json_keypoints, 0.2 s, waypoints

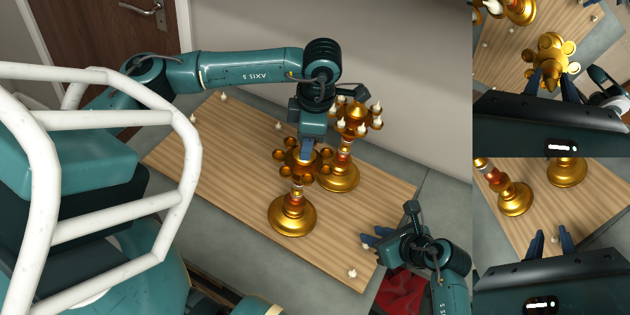R 503 -282 78, 35 62 -71, 87 -49 0, 30. L 489 -92 281, 0 0 -100, -91 -42 0, 37. Base. Camera -52 -268 927, 53 33 -78, 53 -85 0
{"right": {"points": [461.4, -355.7, 163.1, 481.4, -269.2, 78.5, 525.1, -294.1, 78.4]}, "left": {"points": [489.5, -92.2, 401.5, 463.2, -104.1, 281.6, 514.9, -80.3, 281.4]}, "base": [0.0, 0.0, 0.000]}

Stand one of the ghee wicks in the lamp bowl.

{"right": {"points": [461.4, -355.7, 149.1, 481.4, -269.2, 64.5, 525.1, -294.1, 64.4]}, "left": {"points": [480.2, -72.1, 409.5, 454.7, -83.4, 289.3, 506.5, -59.6, 289.6]}, "base": [-0.1, 0.0, 0.000]}
